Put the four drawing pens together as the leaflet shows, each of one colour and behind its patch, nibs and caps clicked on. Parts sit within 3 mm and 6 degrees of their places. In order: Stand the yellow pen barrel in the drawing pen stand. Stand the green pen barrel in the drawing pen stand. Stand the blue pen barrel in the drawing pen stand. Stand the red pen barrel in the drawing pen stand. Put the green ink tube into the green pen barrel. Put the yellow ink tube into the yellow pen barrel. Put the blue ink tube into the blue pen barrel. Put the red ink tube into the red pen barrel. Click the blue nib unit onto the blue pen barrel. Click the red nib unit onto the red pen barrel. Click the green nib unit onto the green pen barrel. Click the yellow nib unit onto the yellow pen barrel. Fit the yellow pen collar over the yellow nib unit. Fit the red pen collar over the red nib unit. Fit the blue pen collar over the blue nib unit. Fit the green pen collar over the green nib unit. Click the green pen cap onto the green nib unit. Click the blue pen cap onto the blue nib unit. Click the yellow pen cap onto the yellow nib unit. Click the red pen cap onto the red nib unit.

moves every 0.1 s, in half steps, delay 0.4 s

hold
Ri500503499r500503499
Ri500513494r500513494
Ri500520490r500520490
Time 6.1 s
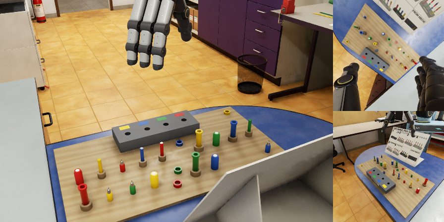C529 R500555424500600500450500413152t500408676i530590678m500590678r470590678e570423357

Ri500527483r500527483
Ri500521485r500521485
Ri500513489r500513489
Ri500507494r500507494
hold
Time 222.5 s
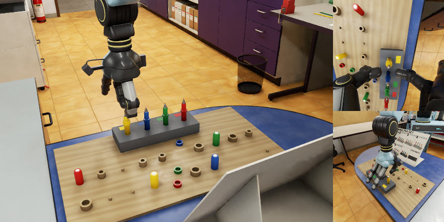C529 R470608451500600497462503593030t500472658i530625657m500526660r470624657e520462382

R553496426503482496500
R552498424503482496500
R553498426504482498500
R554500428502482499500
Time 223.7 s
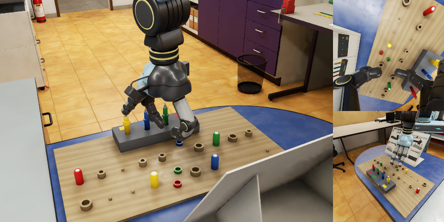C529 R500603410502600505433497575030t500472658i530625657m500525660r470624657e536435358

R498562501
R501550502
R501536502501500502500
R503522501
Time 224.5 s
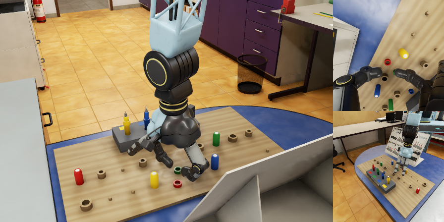C529 R503627406503600507425497567029t500473657i530625657m500525660r470624657e523449369

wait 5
R500502500
R500506500
R497510499
R497510499
R499512498
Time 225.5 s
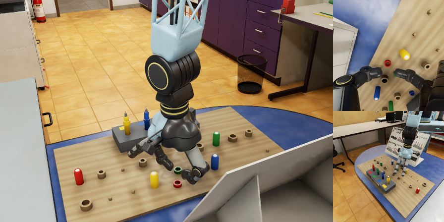C529 R504629405502600507425497567029t500473657i530625657m500525660r470624657e523450370

R500512500
R500514500
R498512501
R500512500
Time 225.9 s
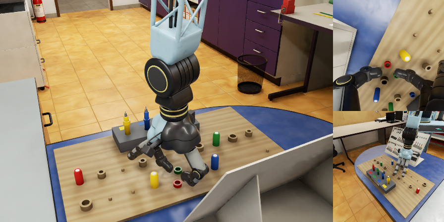C529 R503630405502600507425497567029t500473657i530625657m500525660r470624657e522451371

R500510500
R500512500
R500512500
R500510500
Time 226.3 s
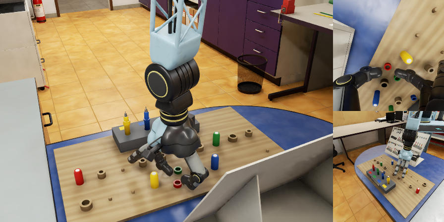C529 R503633405502600507425497567029t500473657i530625657m500525660r470624657e520453372

R500508500
R500508500
R500508500
R500506500
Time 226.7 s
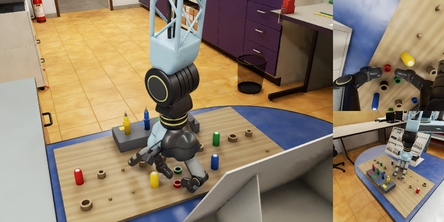C529 R503635405502600507425497567029t500473657i530625657m500525660r470624657e519455373

R500504500
R500504500
R500504500
R500500500
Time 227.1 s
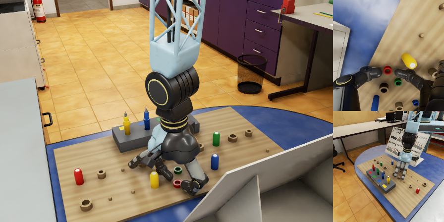C529 R503637405502600507425497567029t500473657i530625657m500525660r470624657e518457374

hold
Rt500499501
R500500500
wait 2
Rt500502500m500498500
Rt500505500m500495500
hold
Rm500495500
Rt500503500m500495500
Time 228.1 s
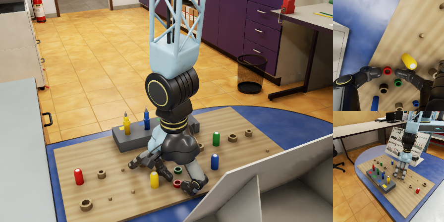C529 R503637405502600507425497567029t500473658i530625657m500525660r470624657e518457374

Rt500503500m500495500
Rt500499500m500499500
Rt500500499i500498502m500498498r500499501
R500502500t500501498i500493506m500496497r500493506
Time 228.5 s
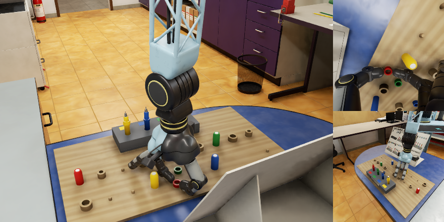C529 R503637405502600507425497567020t500477658i530625657m500520660r470624657e518457374

Rt500502499i500493506m500496498
Rt500503499i500492506m500496499r500492506
Ri500492506r500492506
R500502500i500492506m500496499r500492506
Ri500492506r500492505
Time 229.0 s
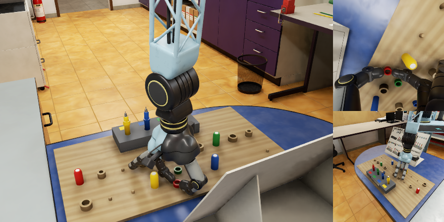C529 R503637405502600507425497567016t500478657i530623659m500517659r470623659e518457374

Ri500492505m500495498r500492505
Ri500492505r500492505
Rt500503499i500492505r500492505
hold
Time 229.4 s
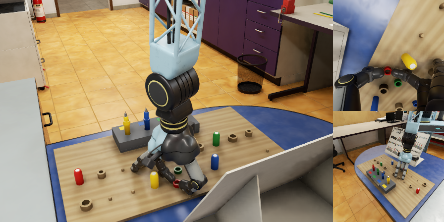C529 R503637405502600508425496567015t500478657i530616664m500516660r470613667e518457374

R502502499i500492505r500494503
hold
Ri500492505
Ri500492505r500494503
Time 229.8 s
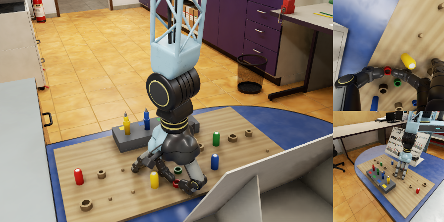C529 R503637406501600508425495567015t500478657i530613666m500516660r470607670e518457374

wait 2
R503500496
R503496496i500492505
R504490498
R503484501i500493504
R501482502
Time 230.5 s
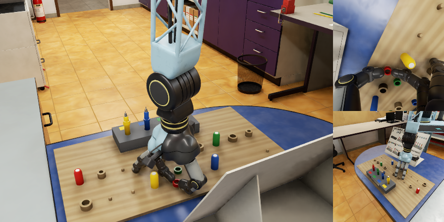C529 R503637406501600509425495566015t500478657i530610668m500516660r470604671e518457374

R498480501i500496502
R498486501
R500492500
hold
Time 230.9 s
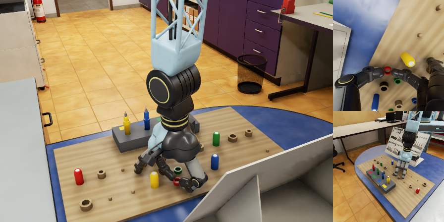C529 R503636405501600508425496567015t500478657i530605671m500516660r470600673e519455373

hold
R500484500
R499468498
R499450498
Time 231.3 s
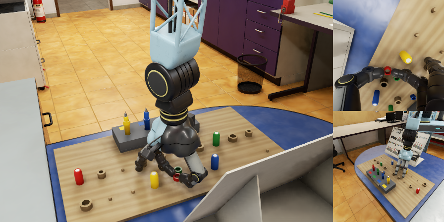C529 R503632406502600507425497567015t500478657i530600674m500516660r470600674e521453372

R502440499
R502426499
R499418498
R498412501500506500500
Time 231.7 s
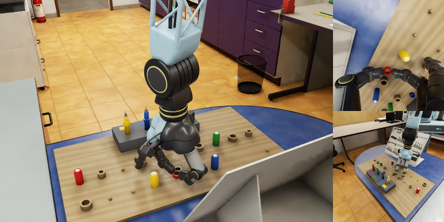C529 R503629406502600507425497567015t500478657i530600674m500516660r470600674e522450370

R500416509499512498500
R506438535499516498500
R508464563499516498500
R511486583500518500500
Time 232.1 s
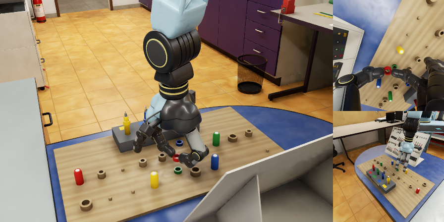C529 R503615405502600508425496566015t500478657i530600674m500516660r470600674e530440362

R509496589500516500500
R509500589500516500500
R507502590500516500500
R508502591500516500500
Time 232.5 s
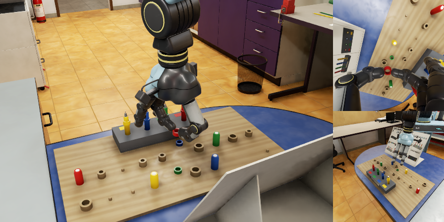C529 R504602409503600508431496572015t500478657i530600674m500516660r470600674e537434357

R509500593500516500500
R510500591503516501500
R511500588503516501500
R512498585503516501500
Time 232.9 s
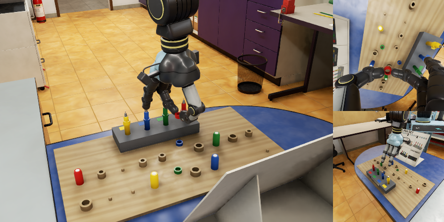C529 R506601427504600506440497580015t500478657i530600674m500516660r470600674e537438366

R513498587500516500500
R514500584500516500500
R512504576500514500500
R509516551503508501500
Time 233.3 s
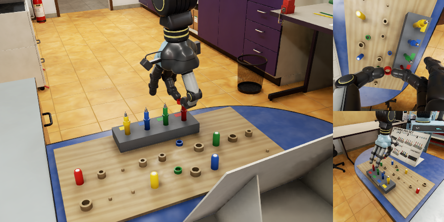C529 R508601448505600506451497587015t500478657i530600674m500516660r470600674e537444375

R504528527503504501500
R502530508
R500522504
R501512502
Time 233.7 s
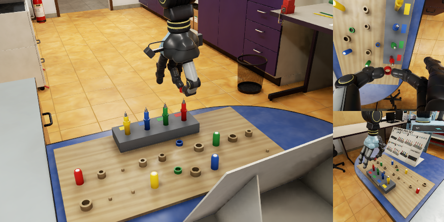C529 R511601465505600505461498592015t500478657i530600674m500516660r470600674e536451384

hold
hold
hold
hold
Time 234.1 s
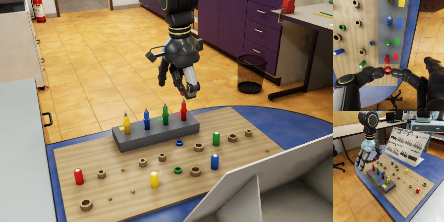C529 R511607469505600506462497593015t500478657i530600674m500516660r470600674e535456388

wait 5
R500502500
R499506498498500501500
R499510498497500504500
R502512499497500504500
R502512499
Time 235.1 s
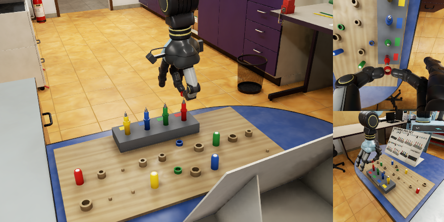C529 R511607469505600506462496593015t500478657i530600674m500516660r470600674e535456388

R499512498
R497514499
R500514500
R500512500
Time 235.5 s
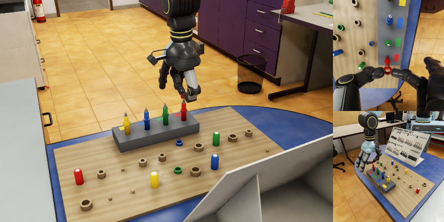C529 R511609469504600505463497593015t500478657i530600674m500516660r470600674e536457390

R500510500
R500508500
R500508500
R499506498
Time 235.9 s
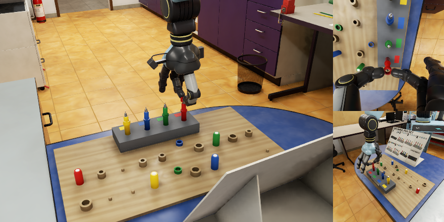C529 R511612468503600504462497593015t500478657i530600674m500516660r470600674e536458391

R499504498
R500504500
R502506499
R502506499
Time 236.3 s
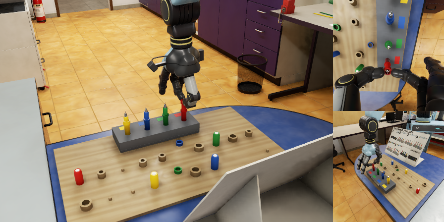C529 R511614468503600504462497593015t500478657i530600674m500516660r470600674e536459392

R500508500
R498508501
R500510500
R500510500
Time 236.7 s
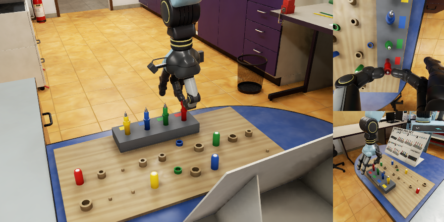C529 R511615468503600504462497593015t500478657i530600674m500516660r470600674e535460392

R502512499
R500512500
R500510500
R500508500
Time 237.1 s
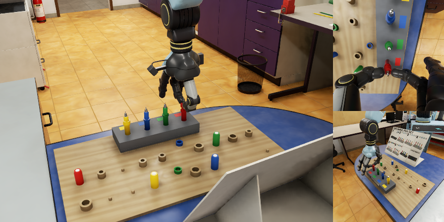C529 R511617468503600504462497593015t500478657i530600674m500516660r470600674e535461393

R500506500
R500504500
R500506500
R500500500
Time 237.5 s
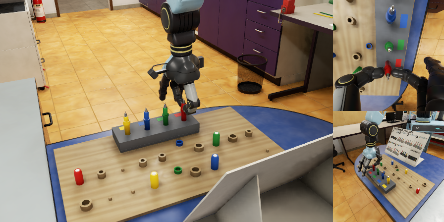C529 R511619468503600504462497593015t500478657i530600674m500516660r470600674e534462394

hold
hold
hold
hold
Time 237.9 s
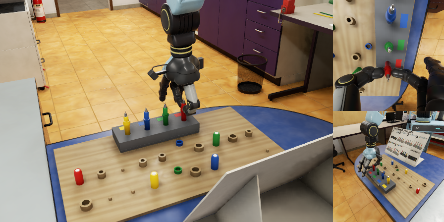C529 R511620468503600504462497593014t500478657i530600674m500516659r470600674e534463394

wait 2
Rt500501500m500498500
Rt500499500m500499500
Rm500501500
Rt500499500
Rt500499500m500501500
Rt500498500m500502500
Rt500494500i500503498m500507500r500503498
Rt500493500i500513492m500509500r500513492
Rt500496500i500518488m500506500r500515491
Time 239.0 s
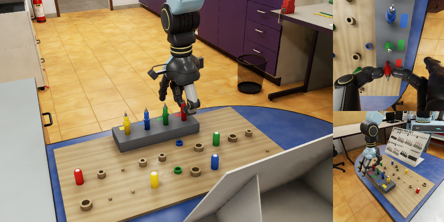C529 R511619468503600504462497593017t500477657i530600674m500517660r470600674e534463394

Rt500499500i500517488r500514491
Rt500501501i500511492r500511493
Ri500507495r500509493
Ri500504497r500506495
Ri500502498r500504497
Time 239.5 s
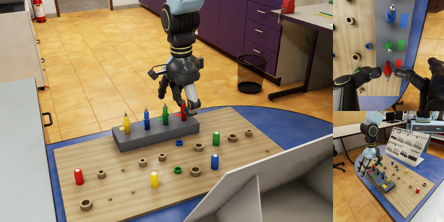C529 R511620468503600504462497593029t500472657i530608669m500524660r470607669e534463394

hold
Rr500501499
hold
R500496500
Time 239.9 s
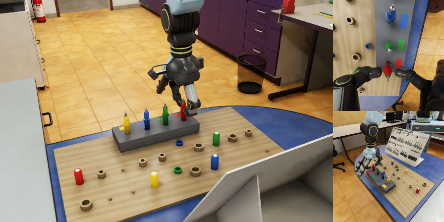C529 R511620468503600504462497593030t500472658i530624658m500526660r470622659e534463394

R500484500
R501470502
R501452502
R501444502500502500500
R500448500502516504500
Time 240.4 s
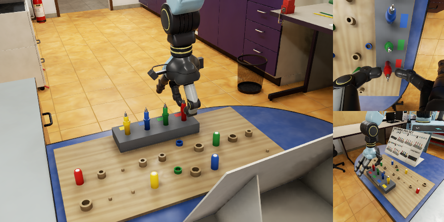C529 R511619468503600504462497593030t500472658i530624657m500526660r470624657e534463394

R500460496502530508500
R499468489503538510500
R499472483503538510500m500499500
R495480476505538511500
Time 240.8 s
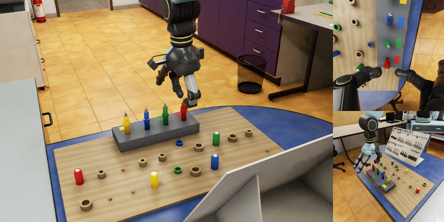C529 R511611469503600505463497593030t500472658i530624657m500526660r470624657e536458391

R495488471505538511500
R494494469505538511500
R492496469503538510500
R493498466503538510500
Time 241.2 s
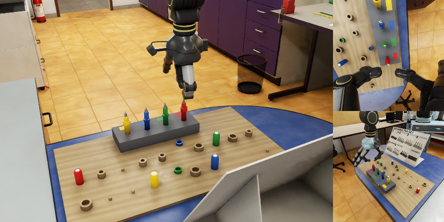C529 R511604467498600506486493599030t500472658i530624657m500525660r470624657e538452386

R491498467505538511500
R493500466505538511500m500501500
R493502468504538509500
R494506469503538510500
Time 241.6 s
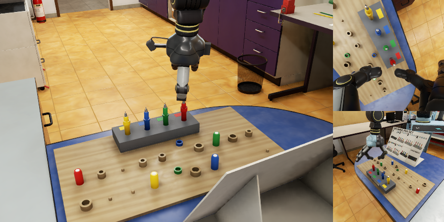C529 R510602461493599511514490599029t500472658i530624657m500525660r470624657e538447380

R492510470503538512500
R494518474505538511500
R495526480504538509500
R497532488504538509500t500501500m500499500
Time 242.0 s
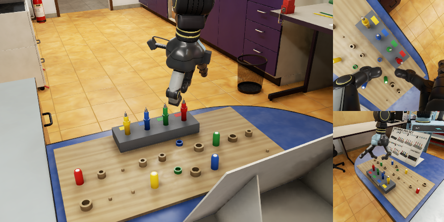C529 R508602455490598517541489591030t500472658i530624657m500525660r470624657e536444374

R498536496504536509500
R501544497504530509500
R499554498503520507500
R502564499502510504500
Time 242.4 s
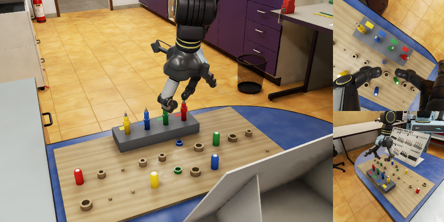C529 R507604450488597522562490578030t500472658i530624657m500526660r470624657e534443371

R502566499
R501556497
R500544500
R500530500
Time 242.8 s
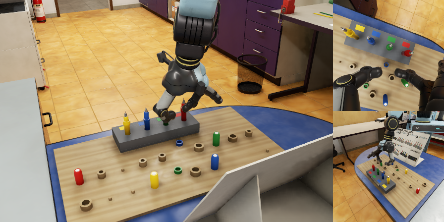C529 R507614449488595528580493560029t500473658i530624657m500525660r470624657e533447376

R500520500
R500508500
hold
hold
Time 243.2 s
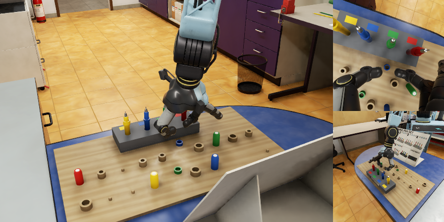C529 R507626449488595528581493559028t500473658i530624657m500525660r470624657e534454386

hold
hold
hold
hold
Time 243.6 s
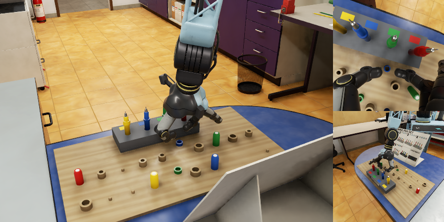C529 R507629449488595528581493559028t500473658i530624657m500525660r470624657e535456388

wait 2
R500504500
R503508501
R501510502
R501510502
R500512500
R500512500
R501512502
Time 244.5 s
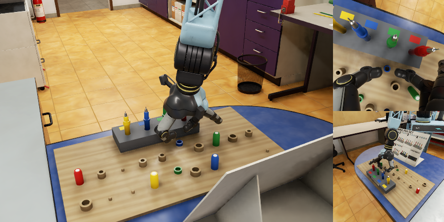C529 R507629449488595528581493559028t500473658i530624657m500525660r470624657e536457389

R501512502
R501512502
R498510501
R497508499
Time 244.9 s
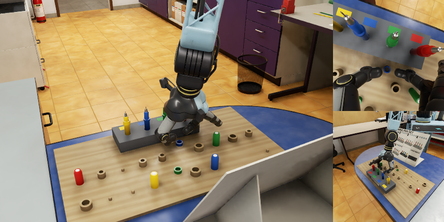C529 R507632449487595528581493559028t500473658i530624657m500525660r470624657e536459391

R498510496
R499510498
R500508500
R501504502
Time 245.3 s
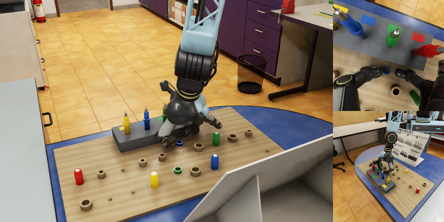C529 R507634450488595528581493559028t500473658i530624657m500525660r470624657e536460393

R502504499
R500504500
R500504500
hold
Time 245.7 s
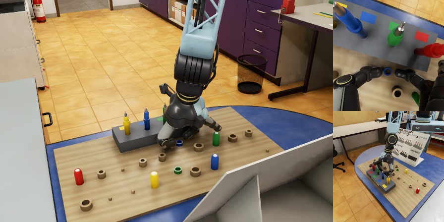C529 R507636449487595528581493559028t500473658i530624657m500525660r470624657e536462394

R500502500
R500504500
R500500500
hold
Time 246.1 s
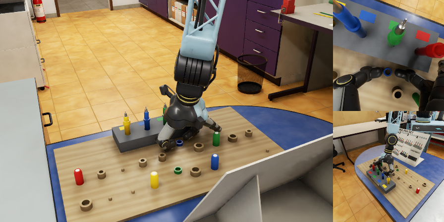C529 R507637449487595528581493559028t500473658i530624657m500525660r470624657e536463395

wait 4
Rm500499500
Rt500504500m500496500
Rm500495500
Rt500504500m500495500
Rt500504500m500495500
Rm500495500
